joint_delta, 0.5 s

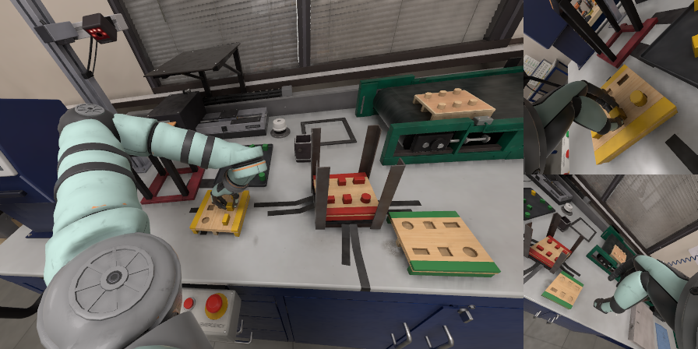R joints 118 52 -46 93 131 -120 81, 493 -56 422, 0 0 -100, 86 50 0, 26, tips 13 13 104, 13 66 105, 5 36 62. L joints 87 103 -97 128 -142 121 -49, 331 462 48, 4 3 -100, 60 -80 0, 15, tips 13 -25 104, 20 -52 105, 6 -53 104. Torso joints 174. Base. Head 46 33. Camera 169 65 498, 46 60 -65, 70 -70 -15

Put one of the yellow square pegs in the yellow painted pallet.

R500500500500500500500501t500499500i500501500m499500500 L500500500500500500500506t500503500i500496500m500496501 E499500
